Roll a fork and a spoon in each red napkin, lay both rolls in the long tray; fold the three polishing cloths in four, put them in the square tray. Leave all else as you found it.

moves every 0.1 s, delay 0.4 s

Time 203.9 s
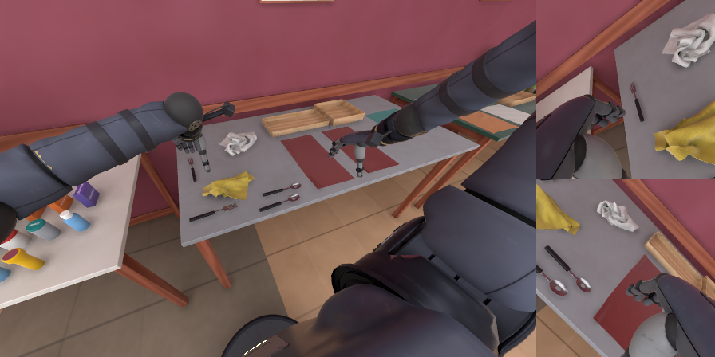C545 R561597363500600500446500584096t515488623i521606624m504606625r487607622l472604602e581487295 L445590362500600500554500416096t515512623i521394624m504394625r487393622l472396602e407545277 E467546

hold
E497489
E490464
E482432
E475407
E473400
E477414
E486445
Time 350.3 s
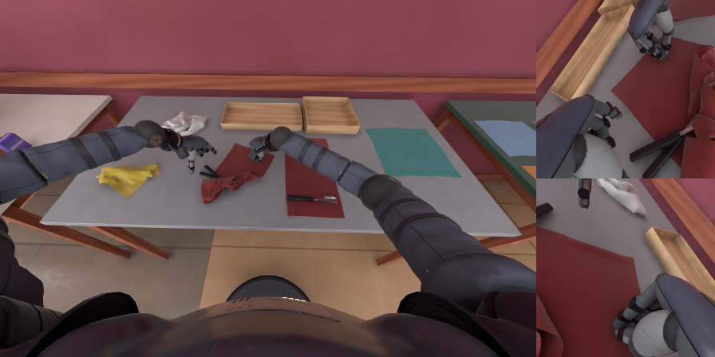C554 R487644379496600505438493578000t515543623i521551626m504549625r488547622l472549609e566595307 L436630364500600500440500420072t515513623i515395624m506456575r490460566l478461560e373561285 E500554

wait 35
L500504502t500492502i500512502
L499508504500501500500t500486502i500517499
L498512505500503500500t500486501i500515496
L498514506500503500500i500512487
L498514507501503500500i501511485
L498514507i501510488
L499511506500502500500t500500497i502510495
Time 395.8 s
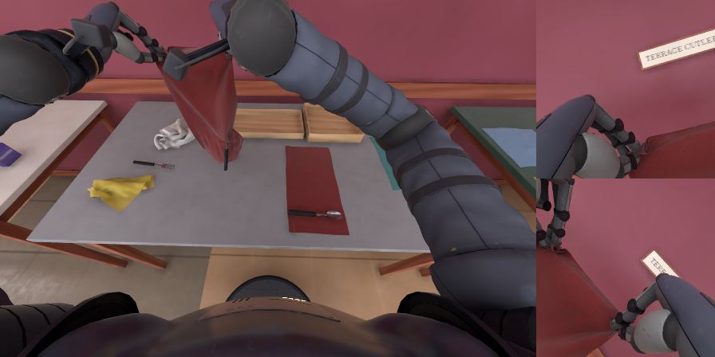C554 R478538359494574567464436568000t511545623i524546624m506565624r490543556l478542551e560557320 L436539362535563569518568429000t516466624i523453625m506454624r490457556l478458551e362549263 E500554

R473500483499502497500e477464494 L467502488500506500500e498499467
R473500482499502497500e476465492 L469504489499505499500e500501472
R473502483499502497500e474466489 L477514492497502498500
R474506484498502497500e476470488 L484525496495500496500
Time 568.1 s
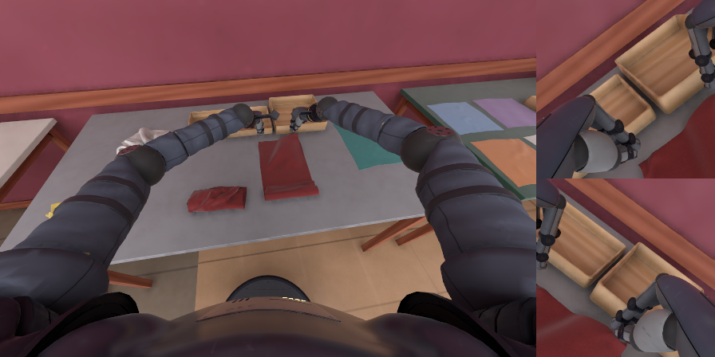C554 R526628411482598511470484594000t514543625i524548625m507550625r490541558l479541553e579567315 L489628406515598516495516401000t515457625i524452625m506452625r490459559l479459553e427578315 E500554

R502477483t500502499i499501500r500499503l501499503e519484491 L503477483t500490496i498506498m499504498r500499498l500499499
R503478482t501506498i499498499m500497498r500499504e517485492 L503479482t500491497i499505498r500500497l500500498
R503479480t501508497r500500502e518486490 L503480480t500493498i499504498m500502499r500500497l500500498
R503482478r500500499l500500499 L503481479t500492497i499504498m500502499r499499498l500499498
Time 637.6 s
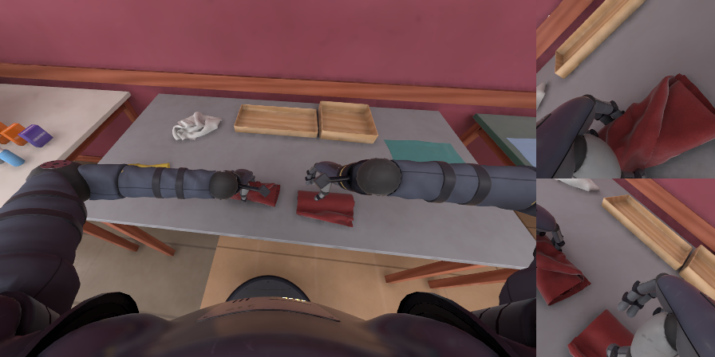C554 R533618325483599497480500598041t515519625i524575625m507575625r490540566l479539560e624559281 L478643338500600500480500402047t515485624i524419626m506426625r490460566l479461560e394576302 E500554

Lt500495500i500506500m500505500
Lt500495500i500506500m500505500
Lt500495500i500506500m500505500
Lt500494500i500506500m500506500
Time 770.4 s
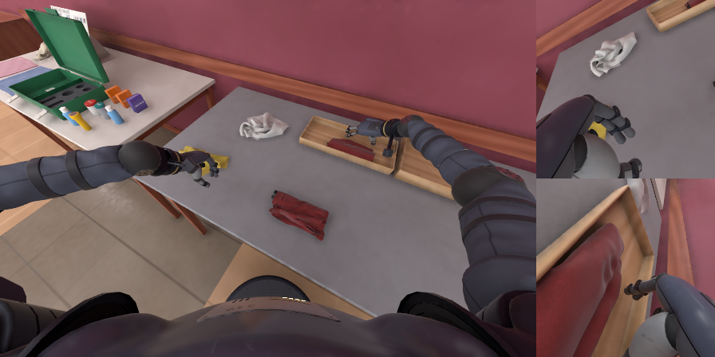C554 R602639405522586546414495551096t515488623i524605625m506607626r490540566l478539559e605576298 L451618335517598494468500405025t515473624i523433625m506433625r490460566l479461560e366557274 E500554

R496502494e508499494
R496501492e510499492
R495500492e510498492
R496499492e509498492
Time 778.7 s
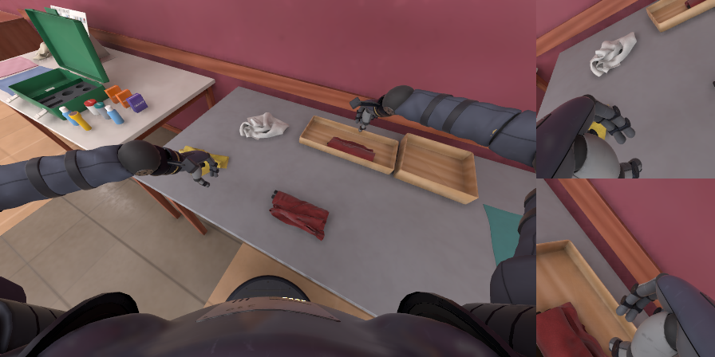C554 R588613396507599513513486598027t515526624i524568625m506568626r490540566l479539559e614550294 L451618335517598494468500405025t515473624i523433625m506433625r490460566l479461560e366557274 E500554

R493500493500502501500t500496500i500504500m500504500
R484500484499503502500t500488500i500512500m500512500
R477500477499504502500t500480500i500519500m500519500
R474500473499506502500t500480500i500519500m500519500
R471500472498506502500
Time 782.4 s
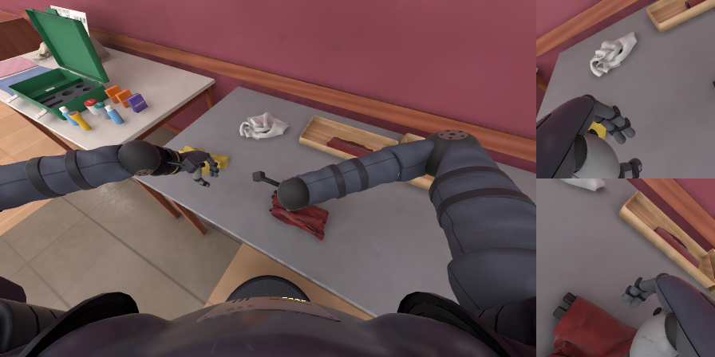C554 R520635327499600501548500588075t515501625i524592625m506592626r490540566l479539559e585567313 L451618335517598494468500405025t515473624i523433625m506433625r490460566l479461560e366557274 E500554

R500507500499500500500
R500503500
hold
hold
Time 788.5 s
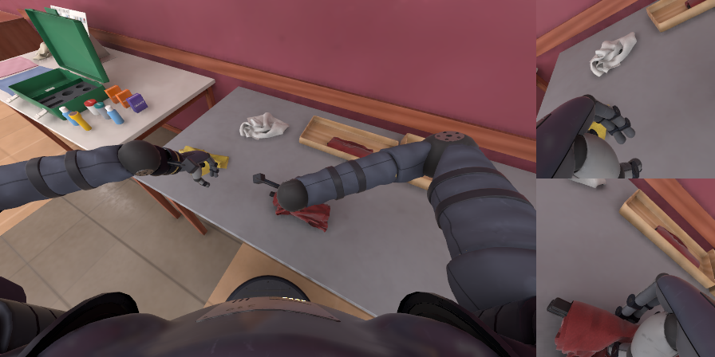C554 R521636327501600501548499588016t514522625i526553626m506553627r490543556l478542551e585567313 L451618335517598494468500405025t515473624i523433625m506433625r490460566l479461560e366557274 E500554

R501491501
R501492501
R501494501501500500500
R500495501
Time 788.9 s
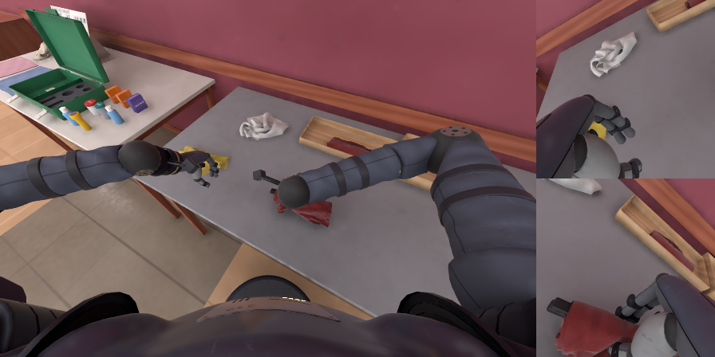C554 R521632328502600503548497588016t514522625i526552626m506553627r490543556l478542551e586565313 L451618335517598494468500405025t515473624i523433625m506433625r490460566l479461560e366557274 E500554

hold
R500499500
hold
hold
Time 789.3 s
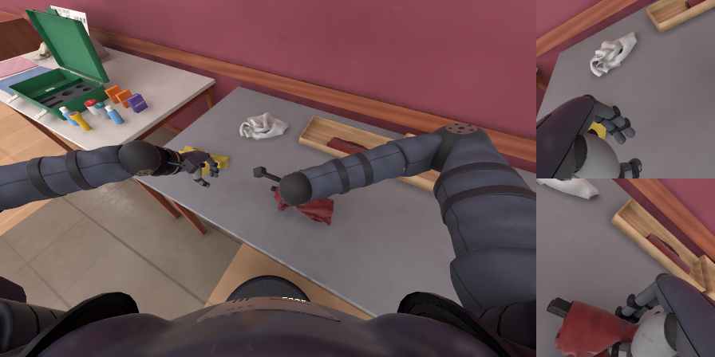C554 R522629328502600503548496588016t514522625i526552626m506553627r490543556l478542551e586563313 L451618335517598494468500405025t515473624i523433625m506433625r490460566l479461560e366557274 E500554

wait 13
R505496505
R511493511501500499500
R515490515502501499500
R518488518
R520487520502501499500
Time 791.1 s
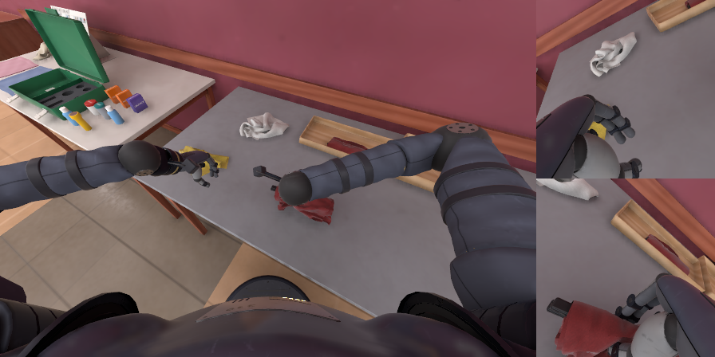C554 R522629328502600503548496588016t514522625i526552626m506553627r490543556l478542551e586563313 L451618335517598494468500405025t515473624i523433625m506433625r490460566l479461560e366557274 E500554

R520487520502501499500e515486492
R519487520502501499500e515486492
R519487520502501499500e515489491
R520488521502501499500e514491491
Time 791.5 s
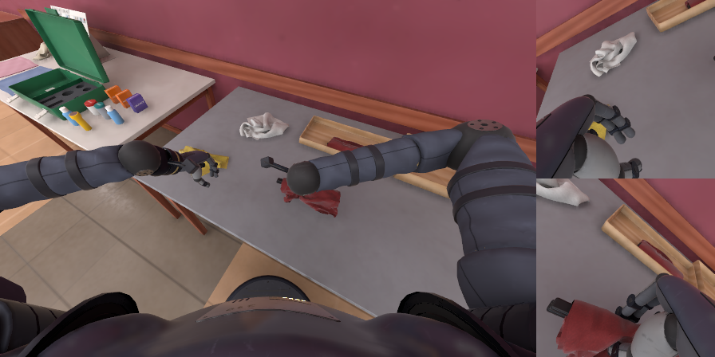C554 R528625335503600505549494587016t514522625i526552626m506553627r490543556l478542551e593559310 L451618335517598494468500405025t515473624i523433625m506433625r490460566l479461560e366557274 E500554

R520491521502501499500e512492492
R520494521503501498500
R520495522503501498500
R520497523503501498500
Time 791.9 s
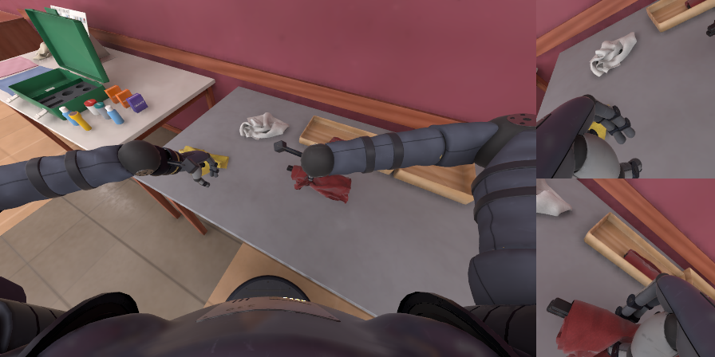C554 R537619344505600508550491586016t514522625i526552626m506553627r490543556l478542551e600554307 L451618335517598494468500405025t515473624i523433625m506433625r490460566l479461560e366557274 E500554

R520497523503501498500
R520497522503501498500
R520497522503501499500
R520497522503501499500e506496495
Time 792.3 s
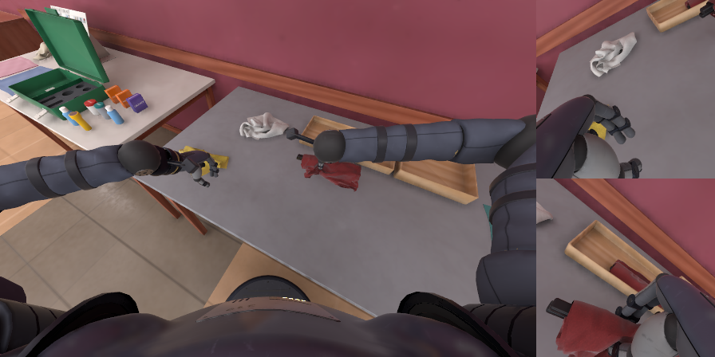C554 R546616354507599511551487585016t514522625i526552626m506553627r490543556l478542551e604551303 L451618335517598494468500405025t515473624i523433625m506433625r490460566l479461560e366557274 E500554

R520497522504501498500e502496498
R520497522504501498500
R520498522503501498500
R520497523503501499500
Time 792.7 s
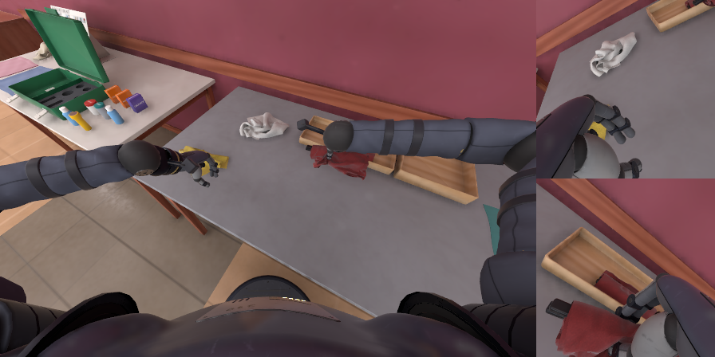C554 R555615364510598515552482583016t514522625i526552626m506553627r490543556l478542551e607551301 L451618335517598494468500405025t515473624i523433625m506433625r490460566l479461560e366557274 E500554

R519497522503501499500
R520497522503501498500
R520497522503501498500
R520498522503501498500e498499502
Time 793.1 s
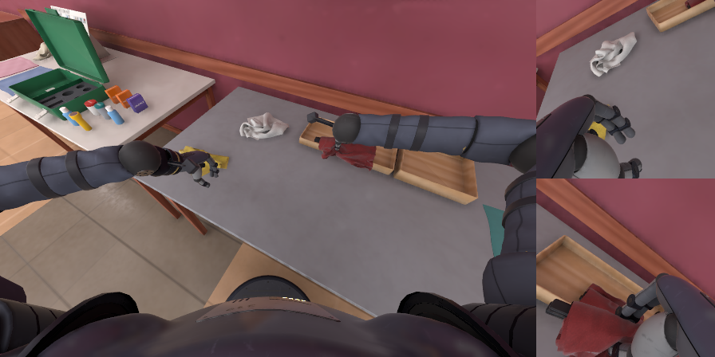C554 R564614375513597520553476582016t514522625i526552626m506553627r490543556l478542551e609550300 L451618335517598494468500405025t515473624i523433625m506433625r490460566l479461560e366557274 E500554

R519498522503501498500e497497502
R519497523503501498500
R519497523503501498500
R519498523504500498500
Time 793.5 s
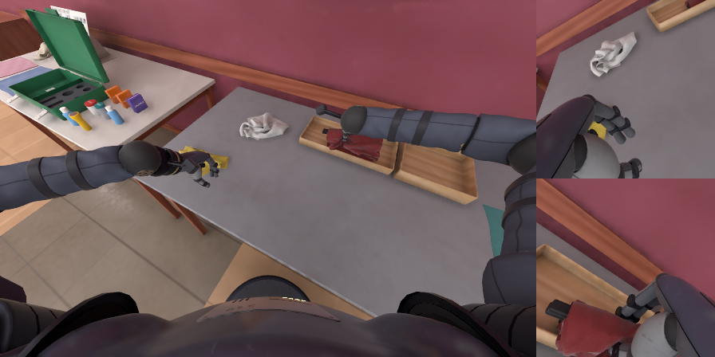C554 R574613385516596523553472580016t514522625i526552626m506553627r490543556l478542551e609551299 L451618335517598494468500405025t515473624i523433625m506433625r490460566l479461560e366557274 E500554

R518501523504500498500
R517503524504501498500
R516503525504501498500
R515504525504500497500e487504509
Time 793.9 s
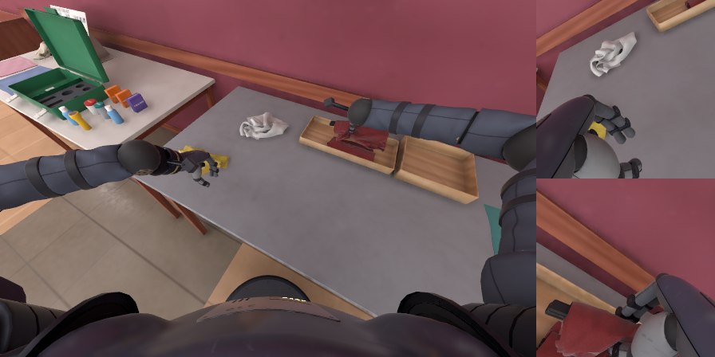C554 R583611395519594527554467578016t514522625i526552626m506553627r490543556l478542551e607550301 L451617335517598494468500405025t515473624i523433625m506433625r490460566l479461560e366557274 E500554

R515504525505500497500
R516504525505501497500
R516506524504501498500
R513511522504500498500i496491497
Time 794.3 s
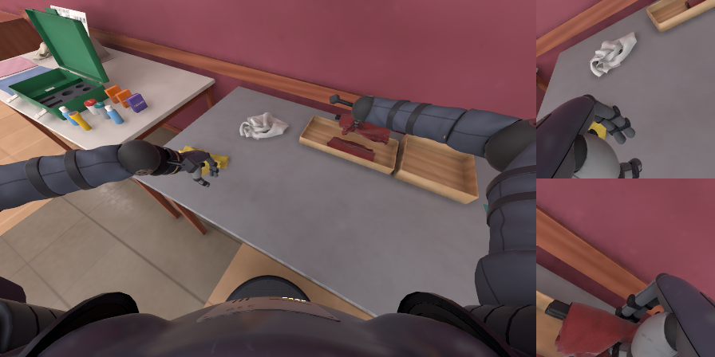C554 R591613406522592532553461575016t514522625i526552626m506553627r490543556l478542551e603554304 L451617335517598494468500405025t515473624i523433625m506433625r490460566l479461560e366557274 E500554

R511517519504500497500
R507516513
R504511508502500499500m499490495
hold
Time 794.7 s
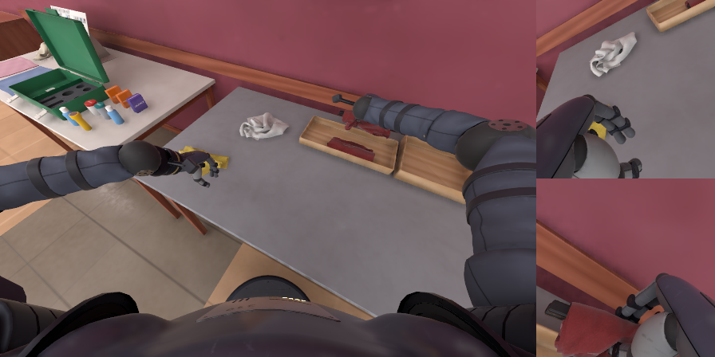C554 R598615418526589537552455572016t514522625i526552626m506553627r490543556l478542551e596558309 L451618335516598494468500405025t515473624i523433625m506433625r490460566l479461560e366557274 E500554

R500501500
hold
hold
hold
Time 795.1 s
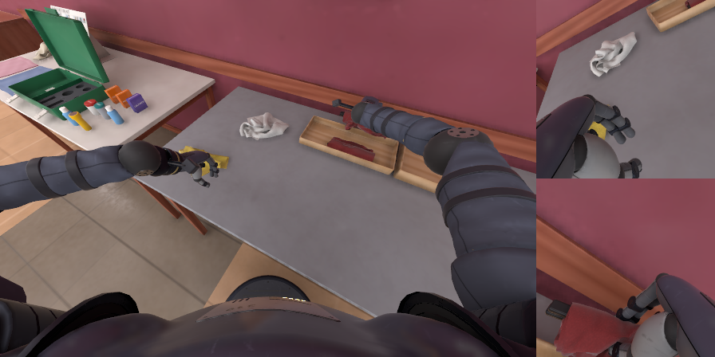C554 R602622424529587540550451571015t514522625i524552626m506553627r490543556l478542551e588565312 L451618335517598494468500405025t515473624i523433625m506433625r490460566l479461560e366557274 E500554

hold
hold
hold
hold
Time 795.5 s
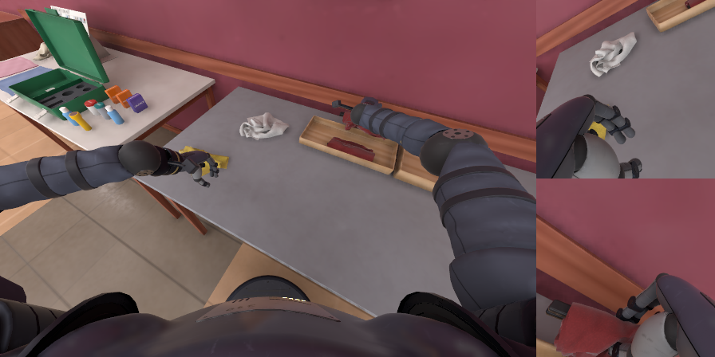C554 R602622425529587541550450571015t514522625i524552626m506552627r490543556l478542551e587566312 L451618335517598494468500405025t515473624i523433625m506433625r490460566l479461560e366557274 E500554

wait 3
R499502499
R499505499
R499508498
R499510498
R498511497
R497510495
R497508494499500501500
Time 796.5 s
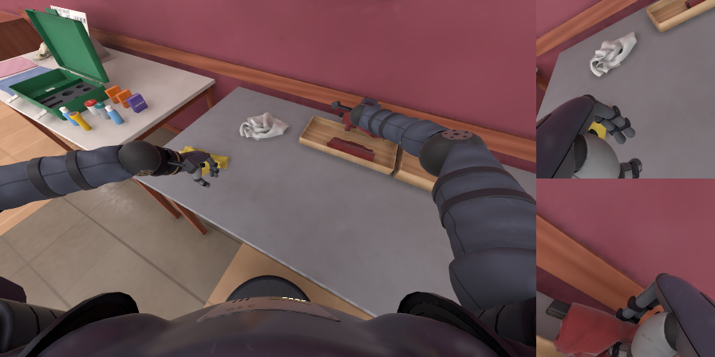C554 R601623424529587541550450571015t514522625i524552626m506552627r490543556l478542551e587566312 L451618335517598494468500405025t515473624i523433625m506433625r490460566l479461560e366557274 E500554

R497507493498500502500
R497507492497500502500
R496507491497500502500e505496500
R496506492496500502500
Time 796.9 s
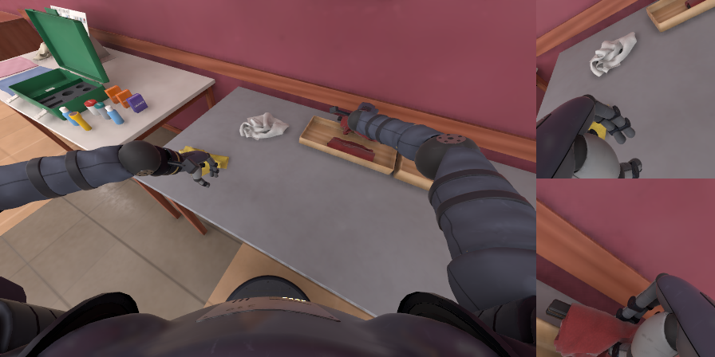C554 R601628423529587541550450571015t514522625i524552626m506552627r490543556l478542551e587569312 L451618335517598494468500405025t515473624i523433625m506433625r490460566l479461560e366557274 E500554

R496505493496500503500
R495505492495500504500
R496506492494500504500
R497506493494500504500
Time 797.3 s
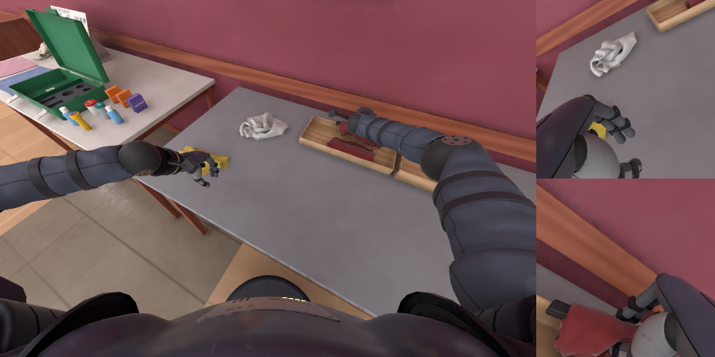C554 R599632420526589537552454572015t514522625i524552626m506552627r490543556l478542551e589568311 L451618335517598494468500405025t515473624i523433625m506433625r490460566l479461560e366557274 E500554

R497506493493500505500
R497504495494500504500
R498502497497500502500
R499501498498500501500
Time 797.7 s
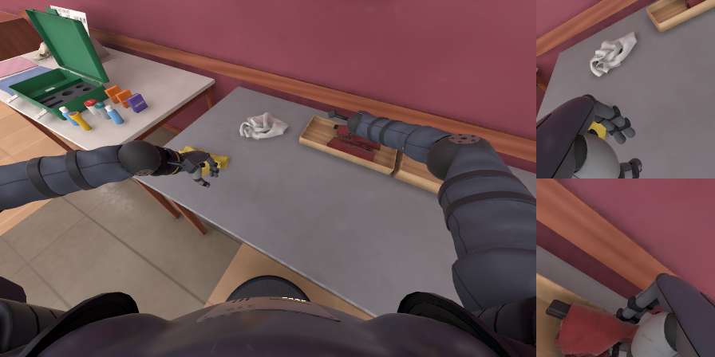C554 R597634416522593531554463576015t514522625i524552626m506552627r490543556l478542551e591567310 L451618335517598494468500405025t515473624i523433625m506433625r490460566l479461560e366557274 E500554

hold
R500500500
hold
hold
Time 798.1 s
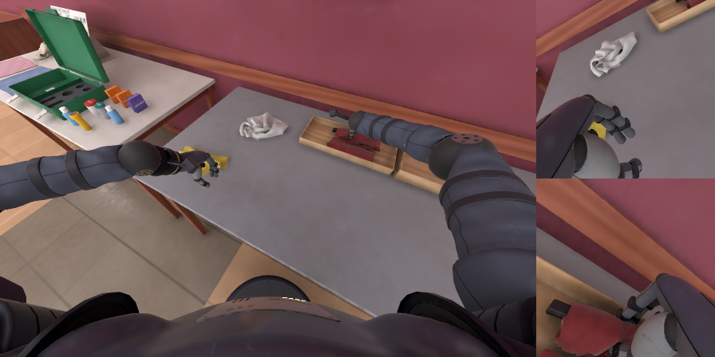C554 R595637414517596523556471578015t514522625i524552626m506552627r490543556l478542551e591567310 L451618335517598494468500405025t515473624i523433625m506433625r490460566l479461560e366557274 E500554

R500500500499500501500
R500501499497501502500
R500503499496501503500
R500503500495501504500
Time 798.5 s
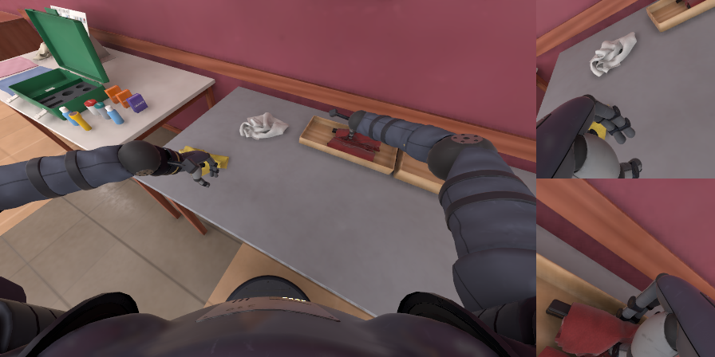C554 R595637413516596522556473578015t514522625i524552626m506552627r490543556l478542551e591567310 L451618335517598494468500405025t515473624i523433625m506433625r490460566l479461560e366557274 E500554

R499503499495501504500
R498502497496500503500
R497502495497500502500
R498501494
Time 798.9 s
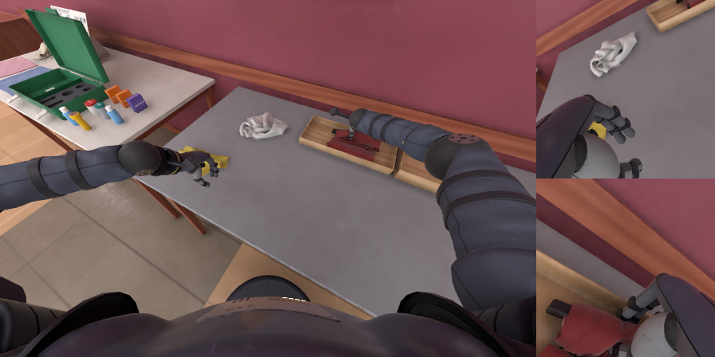C554 R595638413513598517558478579015t514522625i524552626m506552627r490543556l478542551e590567311 L451618335517598494468500405025t515473624i523433625m506433625r490460566l479461560e366557274 E500554

R497500494499500501500
R497500494
R498500496
R499500497
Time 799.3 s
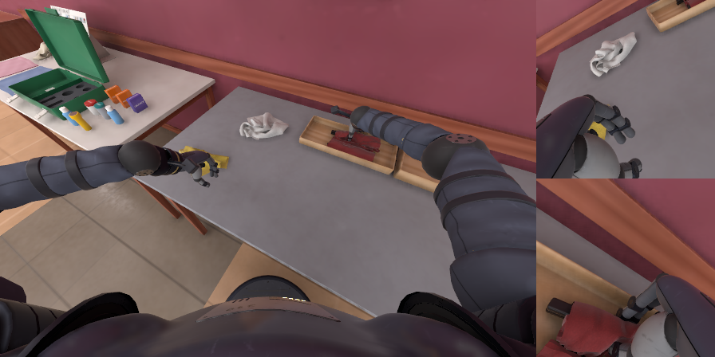C554 R594639411509599512559485580015t514522625i524552626m506552627r490543556l478542551e589568311 L451618335517598494468500405025t515473624i523433625m506433625r490460566l479461560e366557274 E500554

hold
hold
hold
hold
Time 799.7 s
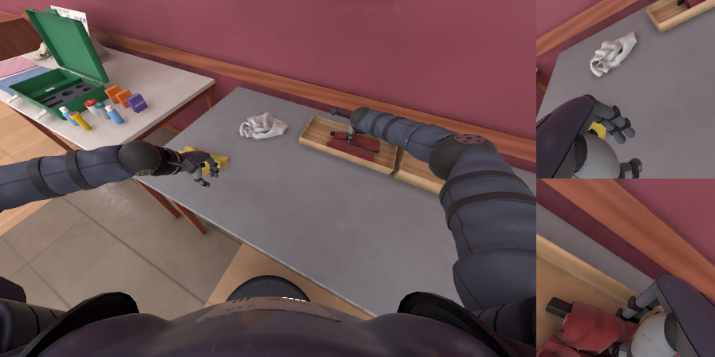C554 R593639409508599511559486580015t514522625i524552626m506551626r490543556l478542551e591567310 L451618335517598494468500405025t515473624i523433625m506433625r490460566l479461560e366557274 E500554

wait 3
Ri498491497m500492496
Rt502513497i500502500m500502498r500498502l500499501
Rt502501499i501516500m500517499r500500505l501498506
Rt501494499i501522499m499520499r500498506l501498507
Rt501491500i499522497m500522499
Ri498513498m500512500r500500502l500499503
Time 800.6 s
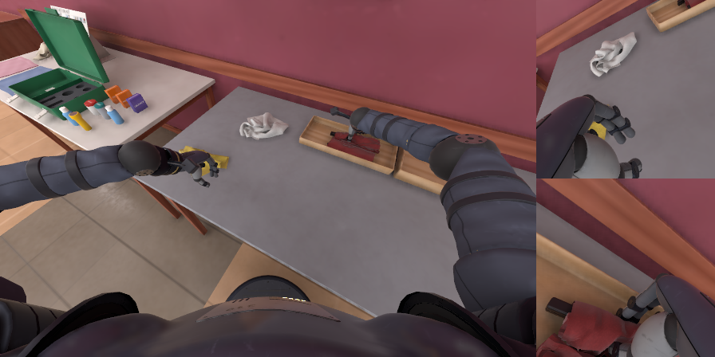C554 R593639409508599511559486580015t514522625i525552626m507552626r490543556l478542551e592567310 L451618335517598494468500405025t515473624i523433625m506433625r490460566l479461560e366557274 E500554

Ri498505500r500500502l500500502
Rr500500502l500500501
Ri500499500r500500502
Rr500500502
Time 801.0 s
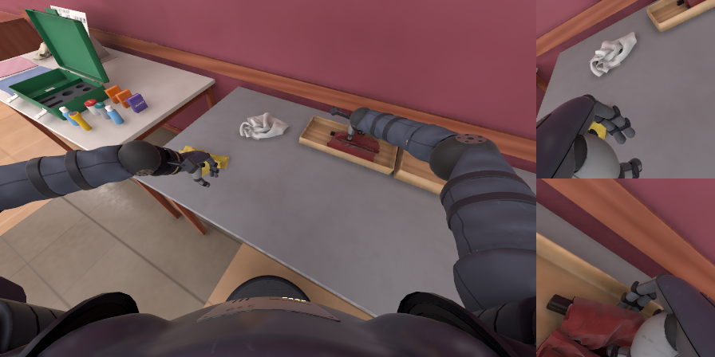C554 R593639409508599511559486580043t515518624i525576625m506575625r490541562l479539558e592567310 L451618335517598494468500405025t515473624i523433625m506433625r490460566l479461560e366557274 E500554

Rr500499501
Rr500499501
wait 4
R500495500
R500490500
R500486500
R501485499
